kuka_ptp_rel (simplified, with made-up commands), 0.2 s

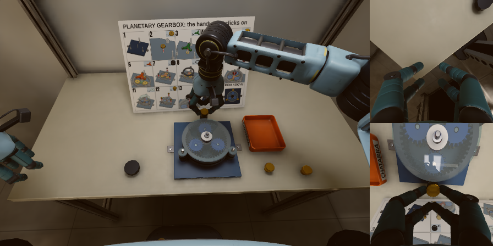R joints 86 27 -89 90 -93 89 149, 488 -72 94, 0 0 -100, -8 100 0, 19, tips 18 -14 129, 19 21 131, -19 6 128, -19 -4 128. L joints 117 109 -110 139 -91 100 -99, 289 371 134, 0 0 -100, -65 -76 0, 28, tips 19 22 131, 19 -23 131, -19 -22 131, -19 21 131. Torso joints 700. Base. Head -1 56. Camera 124 0 538, 56 -1 -83, -2 -100 0

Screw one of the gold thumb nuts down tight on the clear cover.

R: PTP_REL {A1 -0.16, A2 0.52, A3 0.22, A4 0.36, A5 -0.16, A6 0.10, A7 8.41}
R: GRIP(4.1)
L: PTP_REL {A1 0.01, A2 0.06, A3 0.03, A4 0.07, A5 0.00, A6 0.03, A7 0.01}
L: GRIP(28.3)
